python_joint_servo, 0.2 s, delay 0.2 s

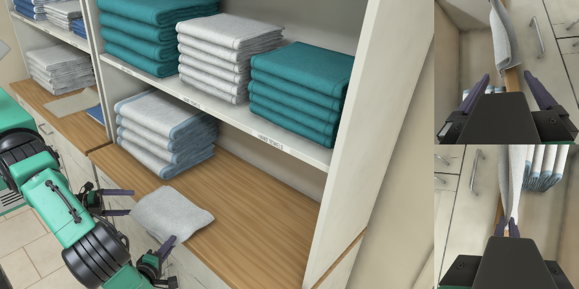R joints 3 81 -76 91 -116 -58 89, 346 -276 8, 88 42 -20, 18 9 98, 9. L joints 13 39 -85 88 -104 -46 49, 351 -35 1, 80 -59 -11, -9 6 -99, 80. Torso joints 788. Camera -37 -865 810, 58 60 -55, 72 -69 0
right.servo_j([0.059, 1.420, -1.319, 1.584, -2.022, -1.016, 1.554])
right.gripper.move(0.009)
left.servo_j([0.221, 0.680, -1.480, 1.542, -1.810, -0.801, 0.852])
left.gripper.move(0.080)
torso.move(0.788)

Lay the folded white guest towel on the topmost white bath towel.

right.servo_j([0.059, 1.420, -1.320, 1.583, -2.023, -1.013, 1.557])
right.gripper.move(0.004)
left.servo_j([0.069, 0.380, -1.386, 1.387, -1.679, -0.952, 0.586])
